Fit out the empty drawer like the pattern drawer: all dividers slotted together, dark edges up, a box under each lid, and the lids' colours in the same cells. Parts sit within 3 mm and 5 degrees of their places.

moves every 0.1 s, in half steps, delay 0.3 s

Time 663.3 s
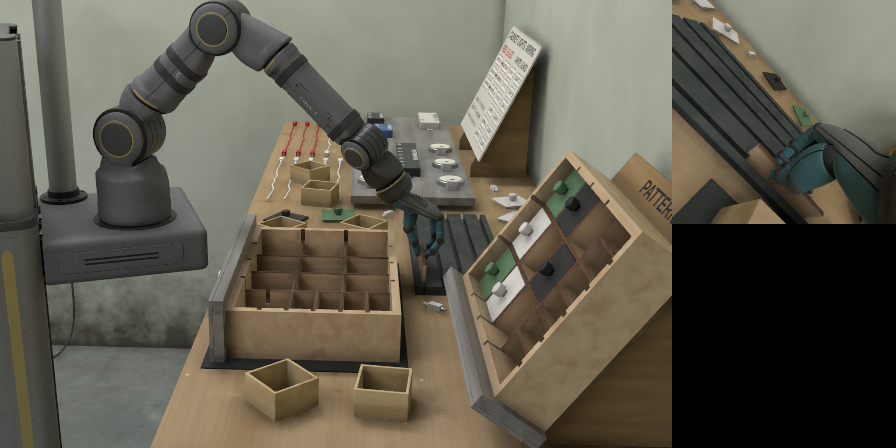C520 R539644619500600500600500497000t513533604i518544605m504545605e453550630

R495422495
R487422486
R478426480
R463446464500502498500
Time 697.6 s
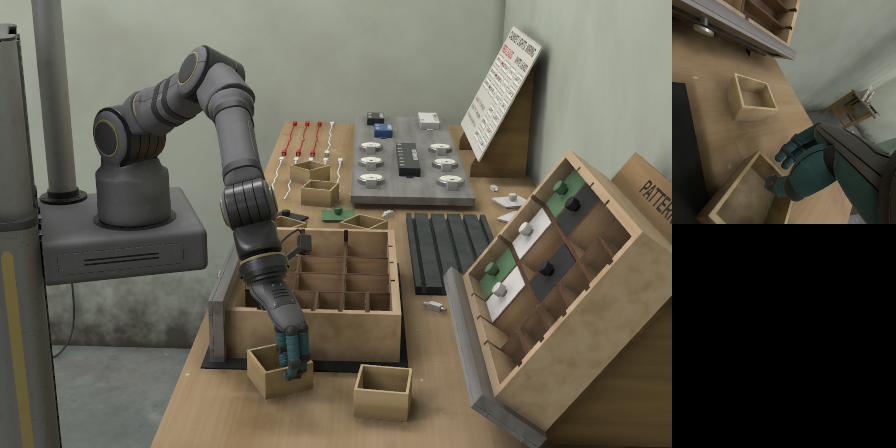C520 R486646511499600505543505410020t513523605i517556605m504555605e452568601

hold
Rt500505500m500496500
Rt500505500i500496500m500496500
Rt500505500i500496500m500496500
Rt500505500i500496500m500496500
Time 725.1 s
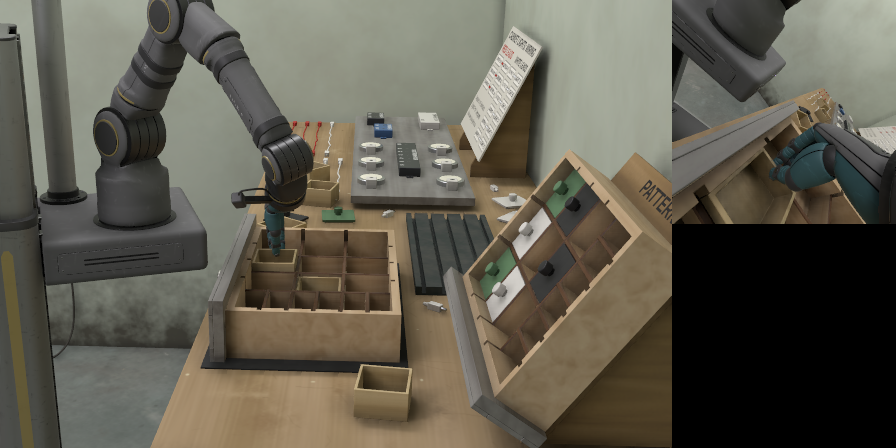C520 R476639603502600505485496599000t513534604i518544605m503542605e438545617

Rt499499500i500502500m500502500
Rt499499500i500502500m500502500
Rt499495500i500506500m500507500
Rt499491499i500509500m499510500
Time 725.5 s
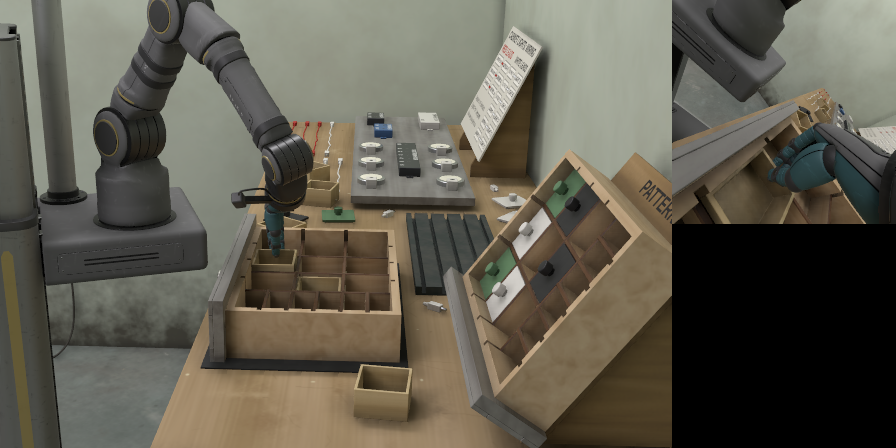C520 R476639603502600505485496599001t514531605i518546605m504544605e438545617

Rt499493499i500507500m500509500
Rt500496500
hold
hold
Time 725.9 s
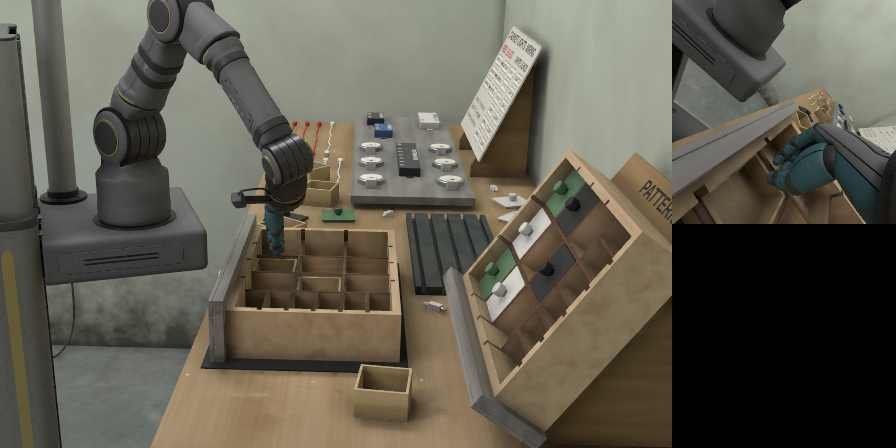C520 R476639603502600505485496599011t513527605i518551605m504550605e438545617

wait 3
R502492500
R500484500
R500476500
R500474502
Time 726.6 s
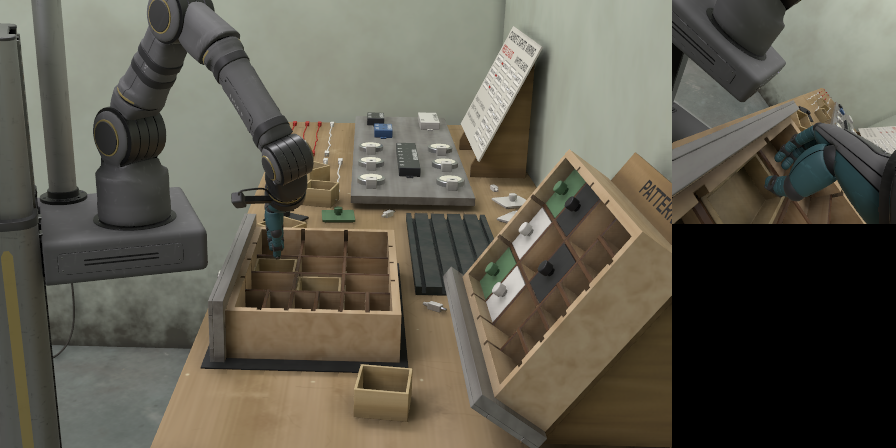C520 R476639603502600505485496599020t513523605i518555605m504555605e438545617

R500482502
hold
hold
hold
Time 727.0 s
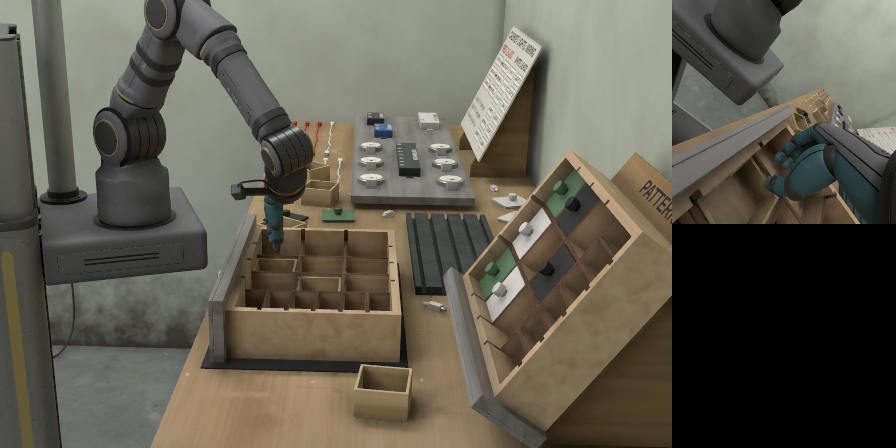C520 R476635603502600504485496599020t513523605i518555605m504555605e437543618

R502482500500498502500
R501466504500494502500
R504458520498486500500
R504464544498476500500
R509478570500468502500
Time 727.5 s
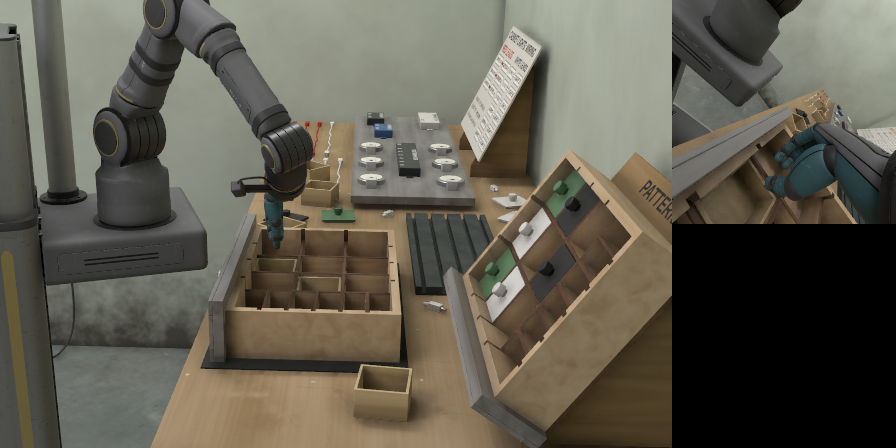C520 R476634603501600505485496599020t513523605i518555605m504555605e436543619

R510490586500462502500
R511500593500460502500
R510502598500460502500
R510504598500460502500
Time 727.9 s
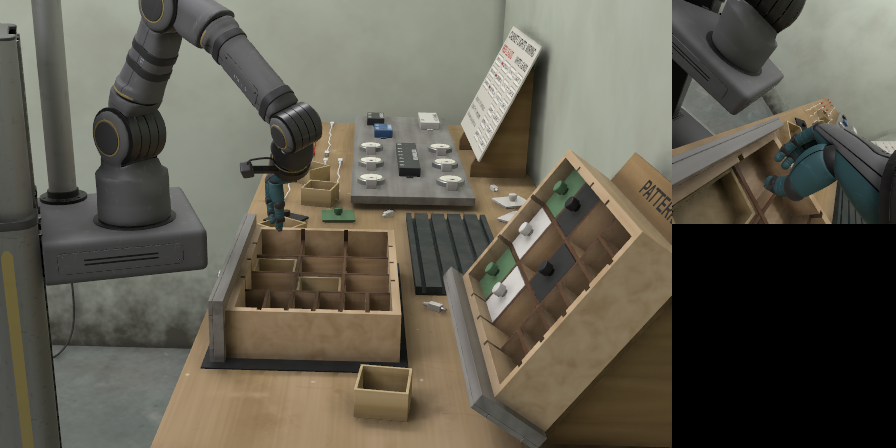C520 R477628609501600504473496596020t513523605i518555605m504555605e434541623

R510504598500460502500
R510504598500460502500
R510506598500460502500
R510510598500460502500
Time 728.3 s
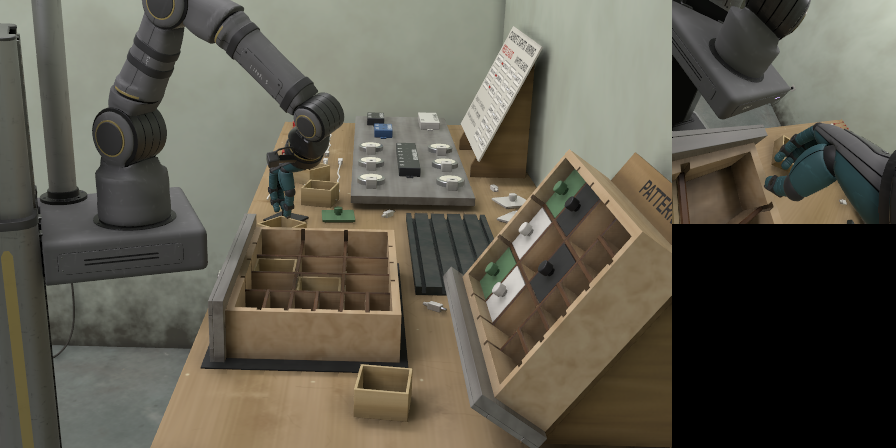C520 R478628626498600504451496587020t513523605i518555605m504555605e435540628

R511516593500462500500
R508534576500470500500
R506554552500480500500
R503560526500490500500e538522509
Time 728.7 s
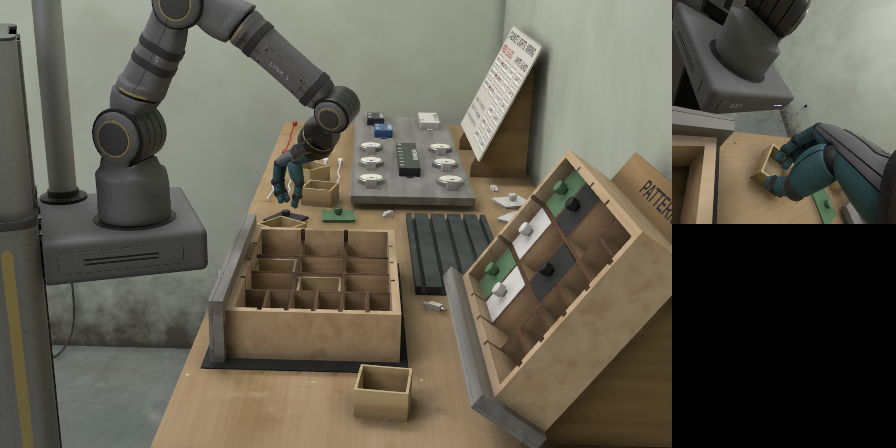C520 R480629642496600503432495573020t513523605i518555605m504555605e438540632

R504554511
R502534502500498500500
hold
hold
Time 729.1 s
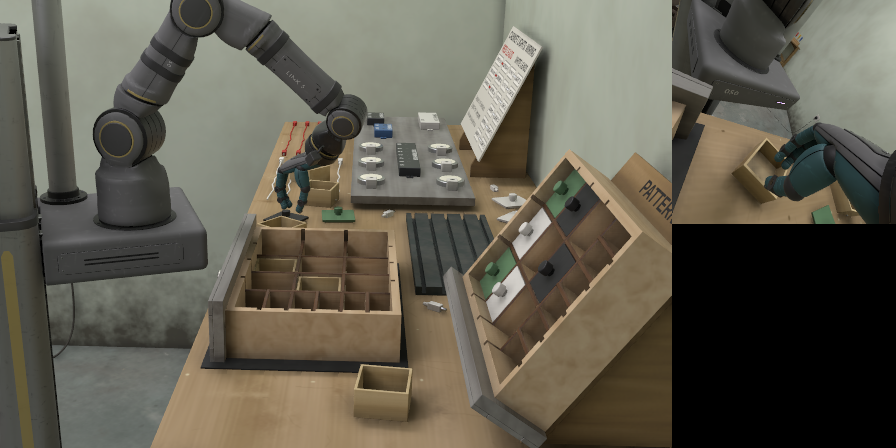C520 R481637653495600502422495562020t513523605i518555605m504555605e444543635

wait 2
R500506500
R502512500
R502518500
R502518500
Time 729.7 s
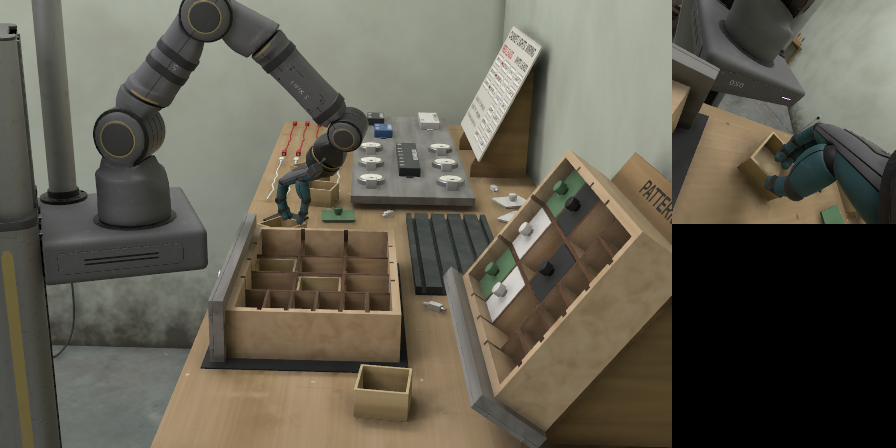C520 R481641653495600502421495562020t513523605i518555605m504555605e447545635

R500520500
R500518500
R500512500
hold
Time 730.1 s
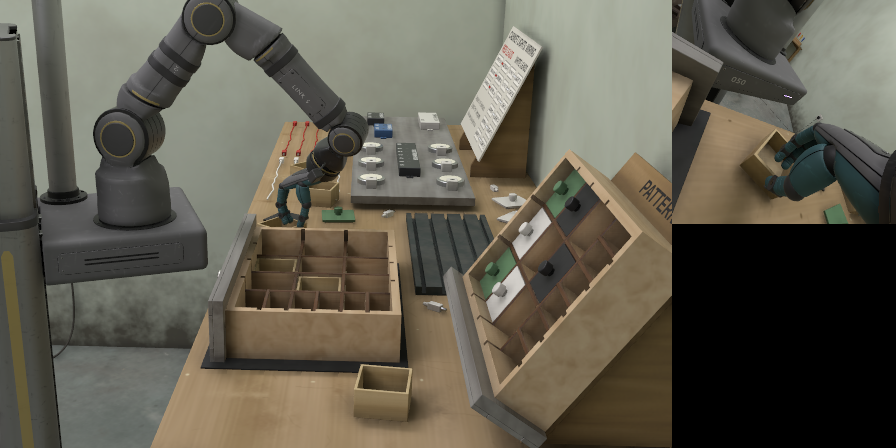C520 R482644653495600502421495562020t513523605i518555605m504555605e448546635

hold
hold
Rt500506500i500495500m500496500
hold
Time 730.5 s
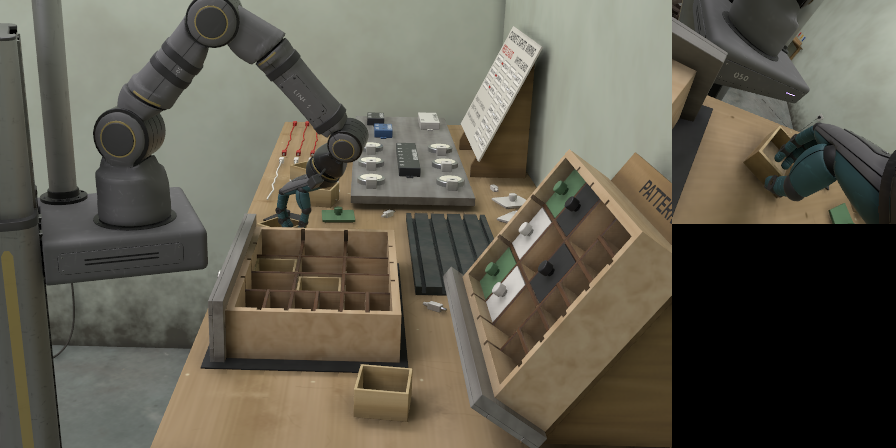C520 R481646653495600502421495562020t513523605i518555605m504555605e450547635

Rt500506500i500495500m500496500
Rt500505500i500494500m500495500
Rt500505500i500495500
Rt500505500i500494500m500495500
Rt500505500i500494500m500495500
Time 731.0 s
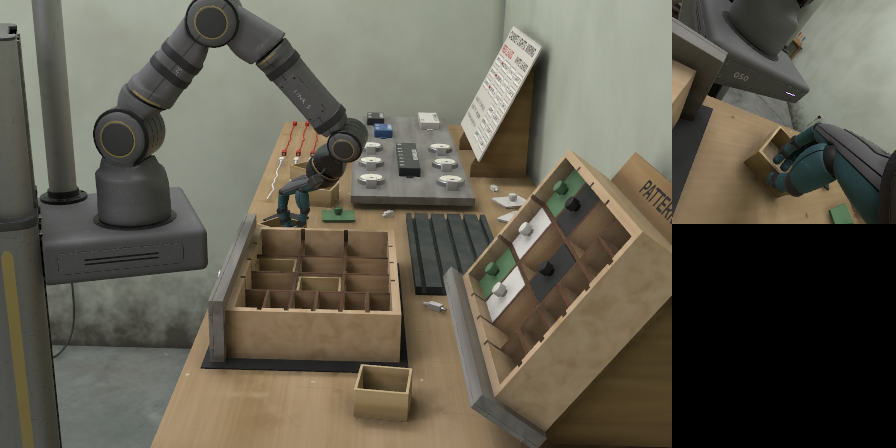C520 R481646653495600502421495562010t513528605i518551605m504552605e449547635

Rt500500499i500498499m500495500
Rt500503499i500497499m500499500
Rt502519492i498487494m500496497
Rt504534482i498479489m500492494
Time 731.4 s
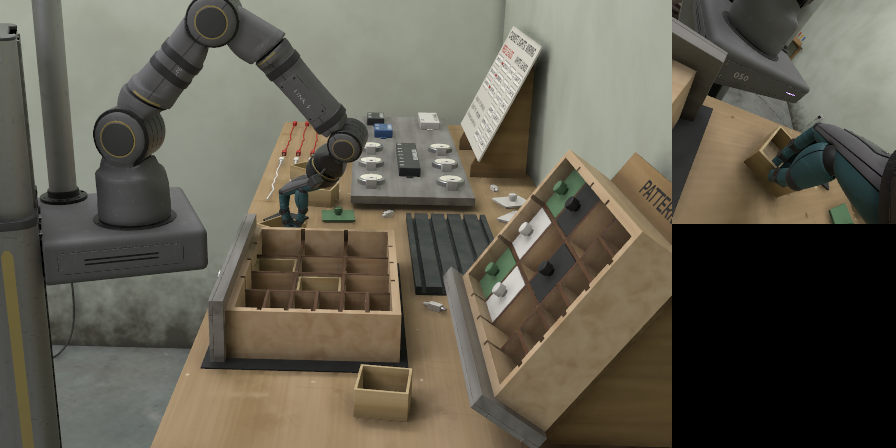C520 R481646653495600502421495562001t513532605i518546606m504546605e449547635

Rt506541472i497472483m501487492
Rt507539473
hold
R500498500
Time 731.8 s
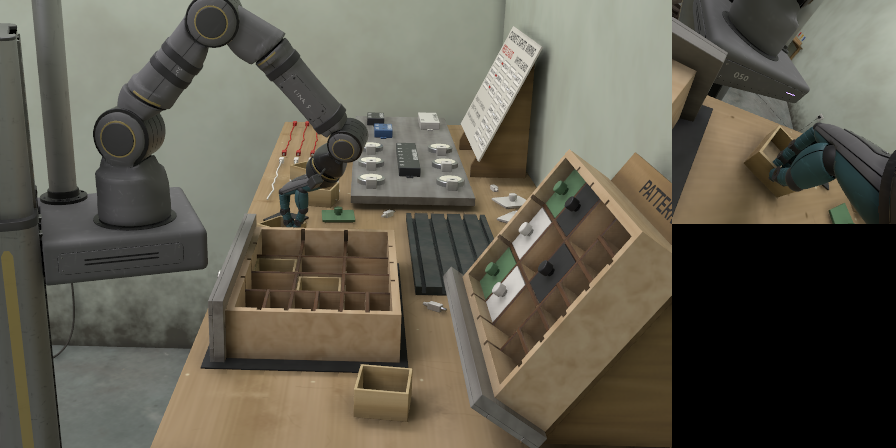C520 R481646653495600502421495562000t513534604i516545605m503545605e449547635

R500492500t506538474
R500484500
R502474500
R500474500
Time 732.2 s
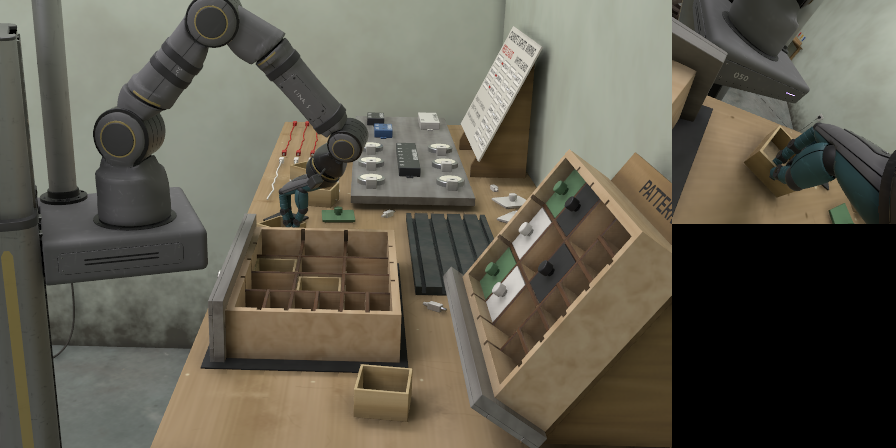C520 R481646653495600502421495562000t513535604i518544606m501545604e449547635

R500482500
hold
hold
Rt505538474i497471482m504487492
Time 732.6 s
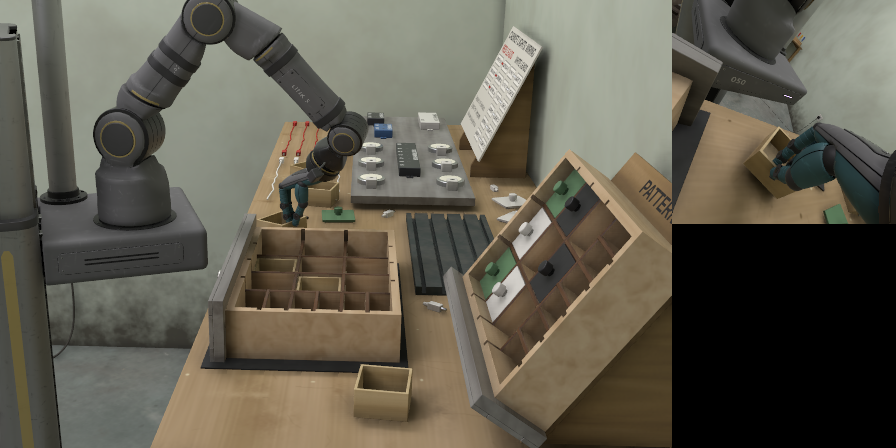C520 R481643653496600502421496562000t513535604i518545606m501545604e448546635

hold
R500492500
R500478500
R500460500500502500500
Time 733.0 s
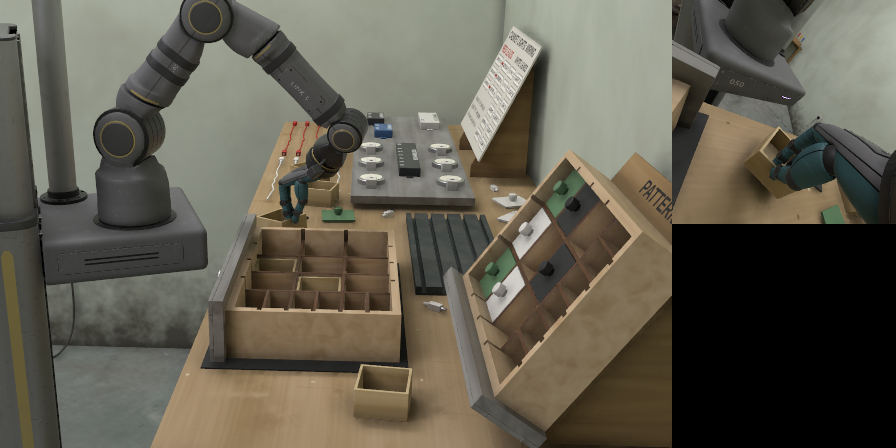C520 R481642653496600502421495562000t513535604i518544606m501545604e447545635

R502444500500504500500
R502428498500506500500
R502418498
R500416490502510502500
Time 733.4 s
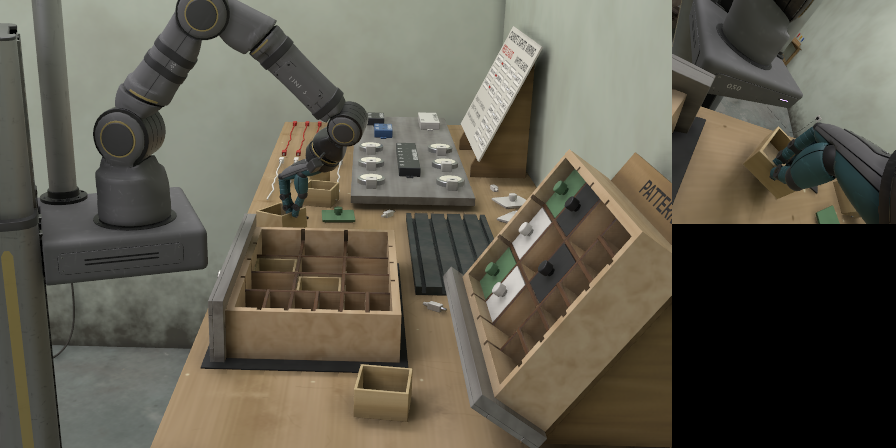C520 R481638653496600502422496562000t513535604i518544606m501545604e445544635

R499426476502516502500
R498446458502526502500
R496470444500530502500
R494490438500532502500
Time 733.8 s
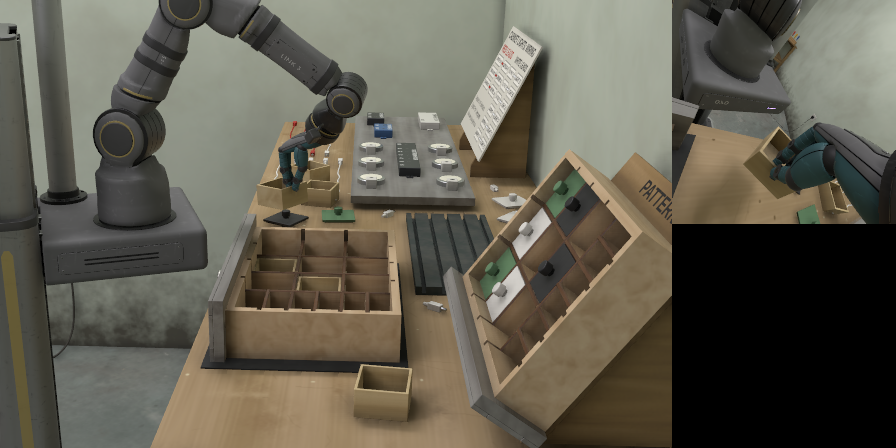C520 R481624653496600502425495566000t513535604i518544606m501545604e439540636

R494498436502532502500
R494500434502534502500
R494500434502534502500
R494500434500534502500
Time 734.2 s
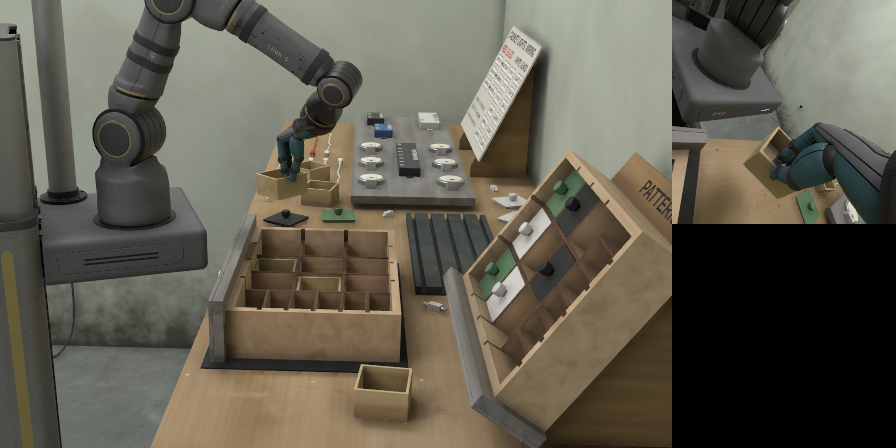C520 R481619643496600504437494578000t513535604i518544606m501545604e433538635

R494500434500534502500t505538475m503486492
R496500434500534502500
R496500434500532502500
R496500434500532502500
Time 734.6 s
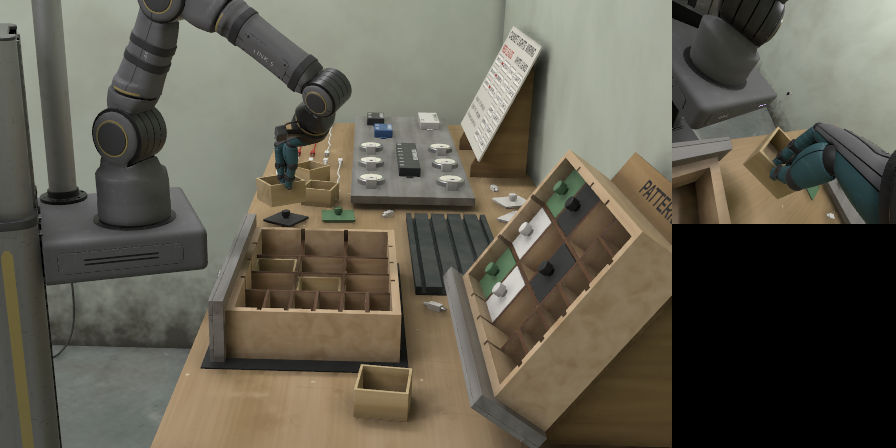C520 R479619632496600506454493589000t513535604i518544606m501545604e432538632

R494498434500534502500
R494498434502534502500
R494500434502534502500
R496506436502532502500
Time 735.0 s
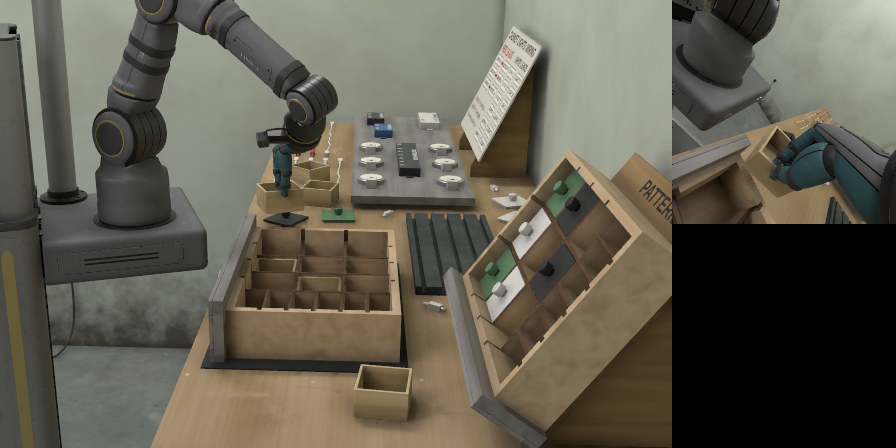C520 R478619621496600507473492596000t513535604i518544606m504545605e431538629

R497518442500530502500
R498530456500522502500
R498536476
R500532490
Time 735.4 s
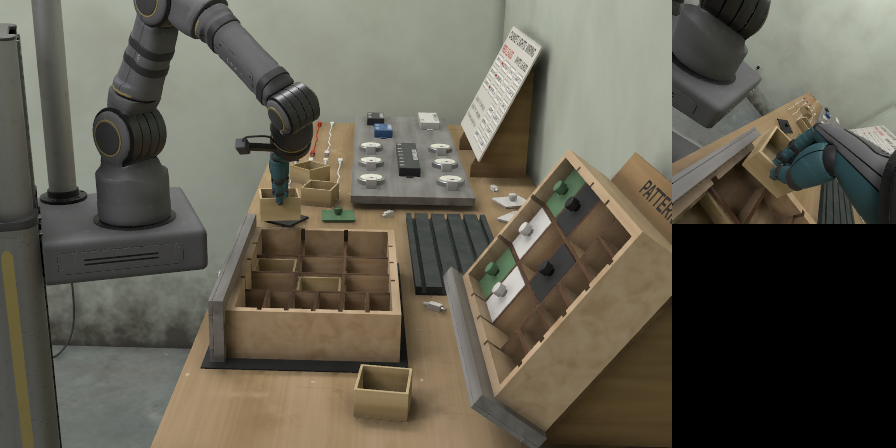C520 R477619610497600509492490599000t513535604i518544606m504545605e431539625

R500520498
hold
hold
hold
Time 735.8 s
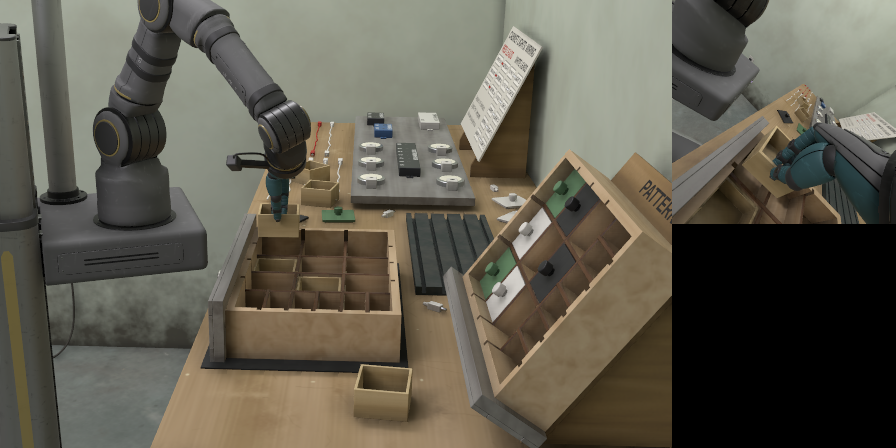C520 R477625605497599510500490600000t513535604i518544606m504545605e434541622

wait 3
R502500500502504500500
R502500500504510497500
R502500500504512497500
hold
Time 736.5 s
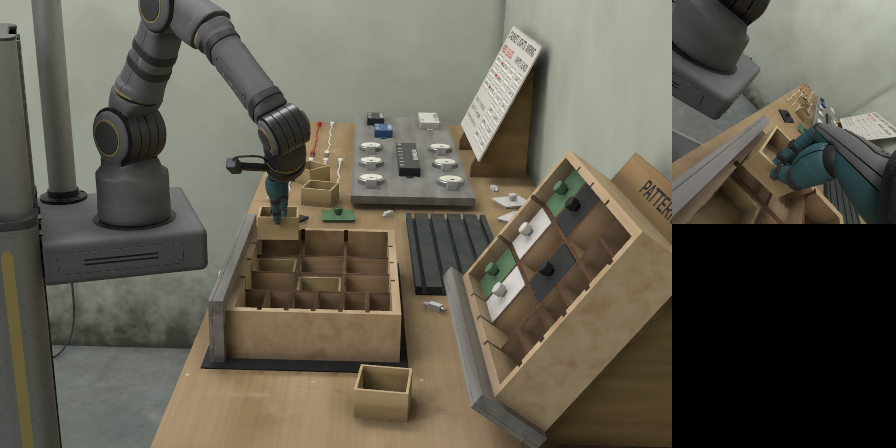C520 R477626605497599510500490600000t513535604i518544606m504545605e434541621

R502500500
R500502500500502500500
hold
R500504500
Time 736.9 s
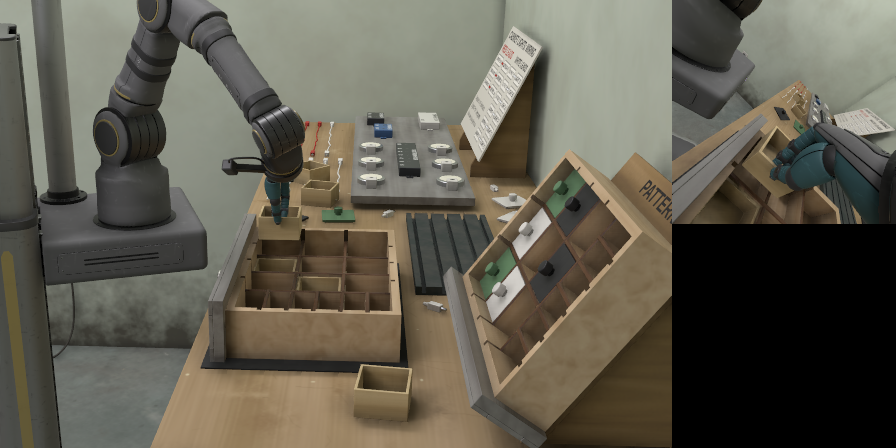C520 R477626605499599512505489599000t513535604i518544606m504545605e433541621

R500506500
R502508500
R500510502
R500510502
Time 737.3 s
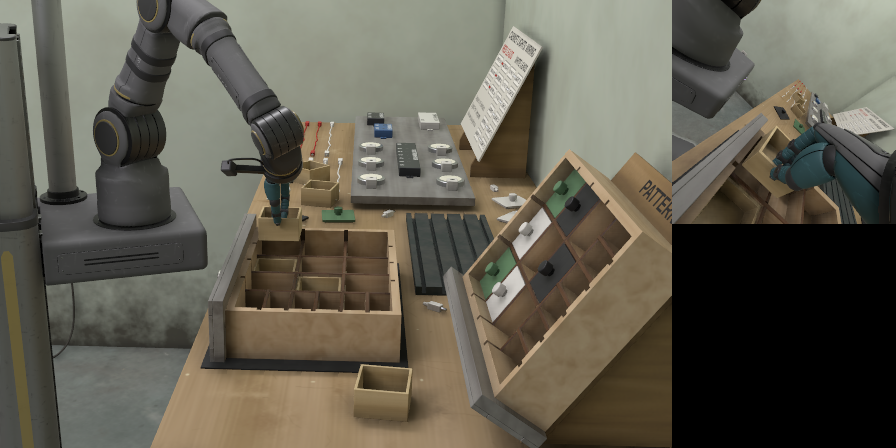C520 R477626605499599511506489599000t513535604i518544606m504545605e433541621

R500512502
R500514502
R500514502
R498514502
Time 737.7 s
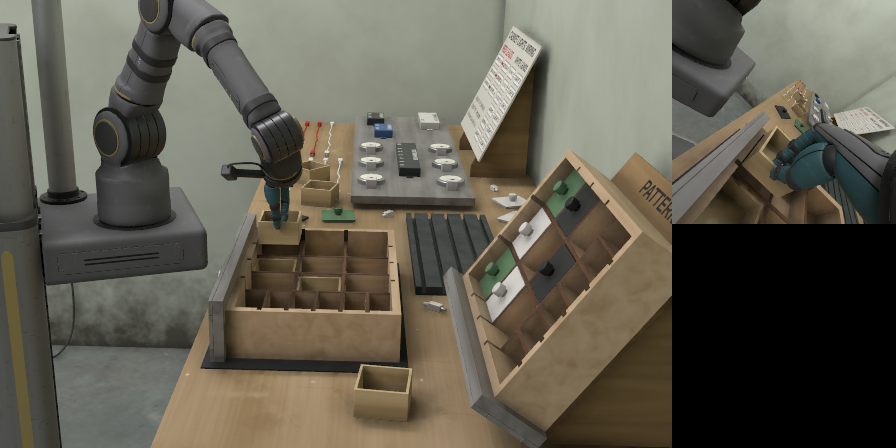C520 R477628605499599512506489599000t513535604i518544606m504545605e434541621

R498512502
R500510500
R500510500
R502510500
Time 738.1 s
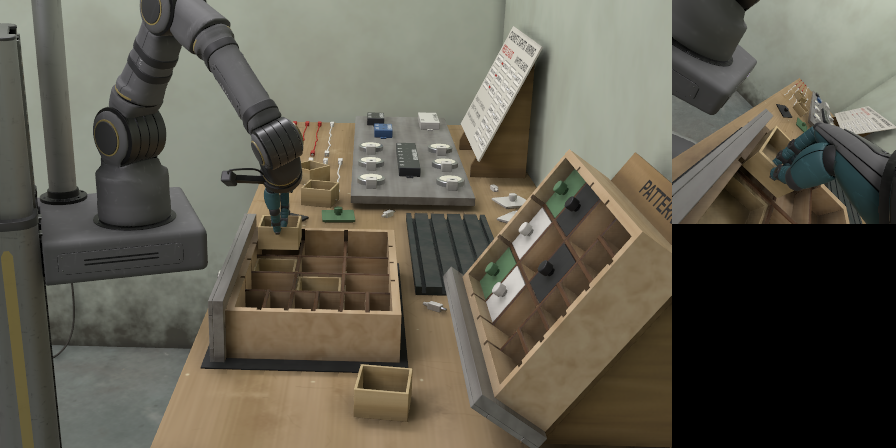C520 R477630606499599512506488599000t513535604i518544606m504545605e435542620

R500510500
R502510500
R502508500
hold
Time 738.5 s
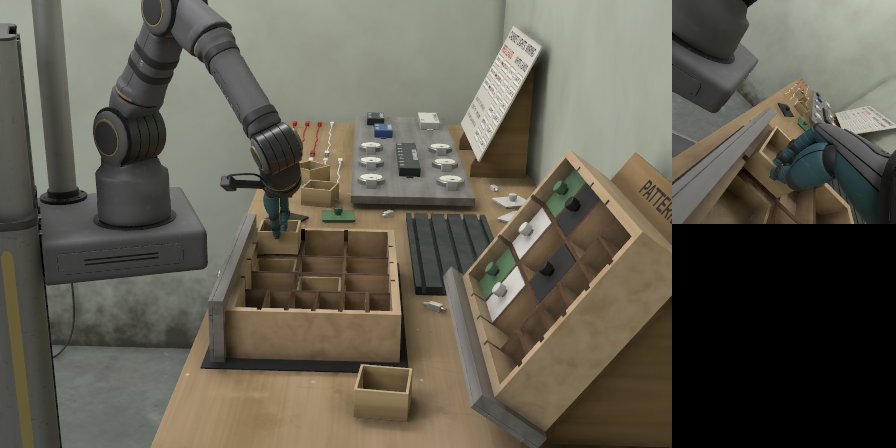C520 R477632606499599512506489599000t513535604i518544606m504545605e435542619

hold
hold
hold
hold
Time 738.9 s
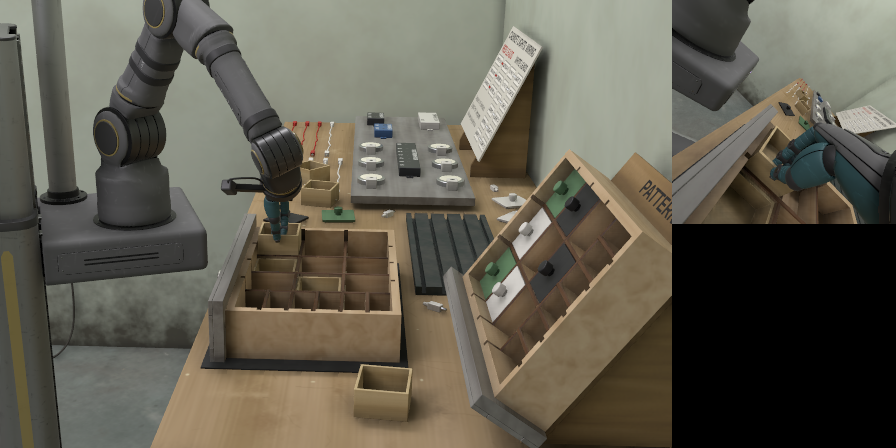C520 R477634605499599512506488599000t513535604i518544606m504545605e436543619

R500502502
R500506502
R500512502
R500514502
R500514502
R500514500
R502514500
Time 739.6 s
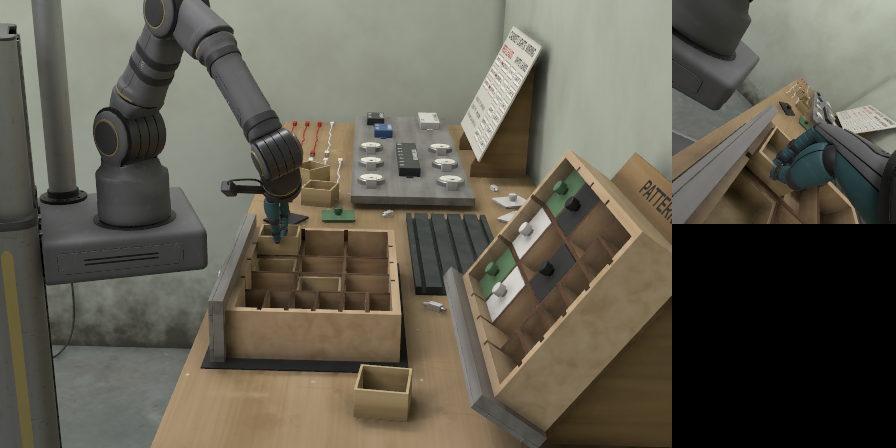C520 R477635606499599512506489599000t513535604i518544606m504545605e436543619

R502514500
R502510502
R500508502
R500506500
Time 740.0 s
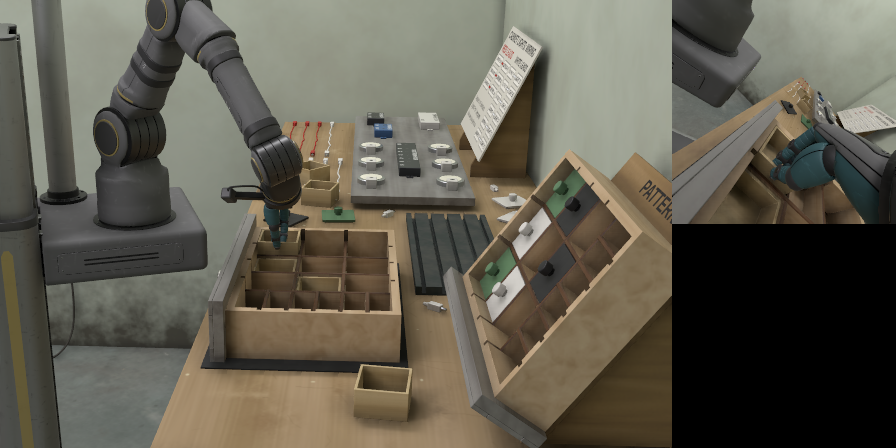C520 R477637606499599512506488599000t513535604i518544606m504545605e437544618

hold
hold
hold
Rt504533481i498474485m501487493
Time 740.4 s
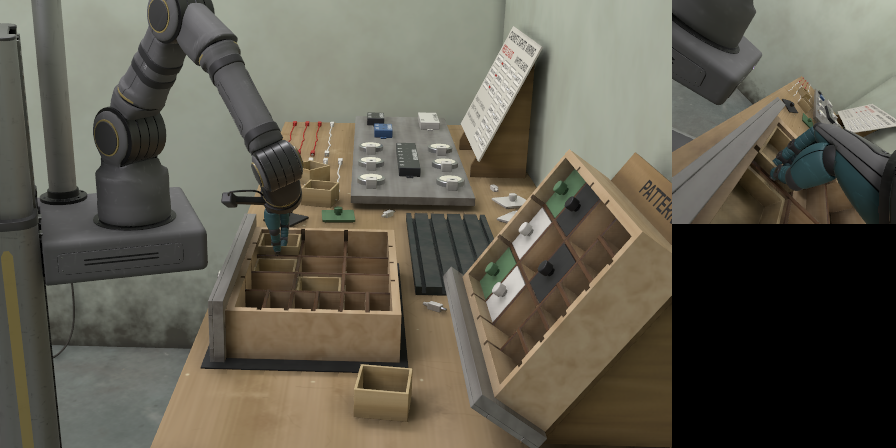C520 R477639606499599512506489599000t513535604i518544606m504545605e438545617

Rt501515494i499489495m500494497
Rt500499500i500501500m501500500
Rm502501500
Rt500499500i500502500m501502500
Rt500499500i500502500m501502500
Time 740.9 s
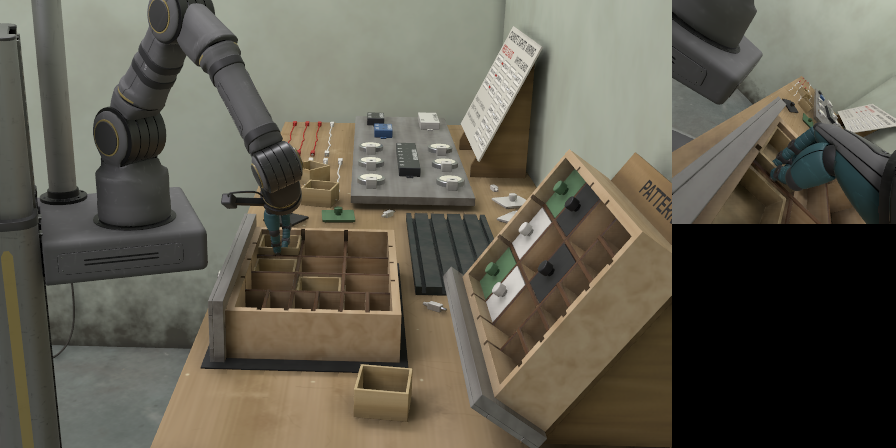C520 R477639606499599512506489599000t512534604i518544606m501545605e438545617

Rt500496499i500505499m501504499
Rt500490500i500510499m500510500
Rt500492500i500508500m500508500
Ri500505500m499504500
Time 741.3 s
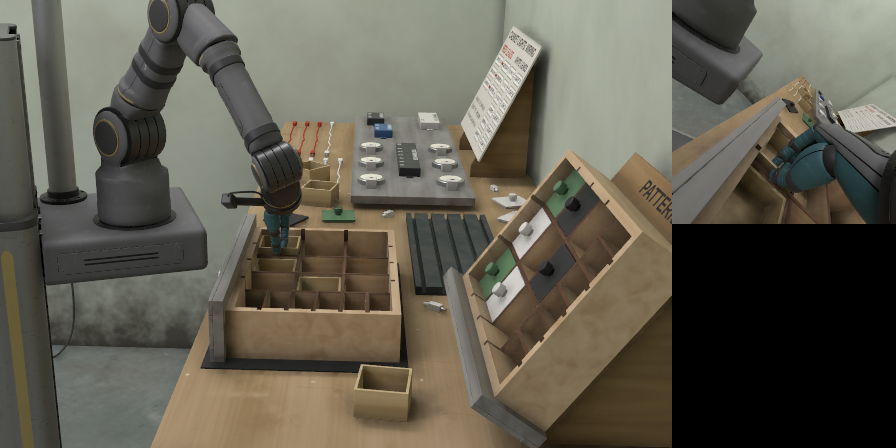C520 R477639606499599512506489599003t512532605i518547606m504548605e438545617

hold
hold
hold
R500492502
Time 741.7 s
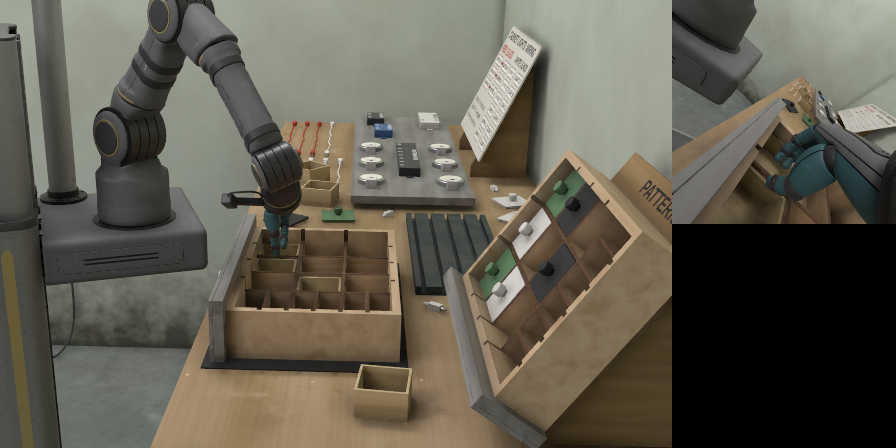C520 R477639606499599512506489599019t512524604i518556605m503556605e438545617

R500484502
R500478502
R500474500
R500480500
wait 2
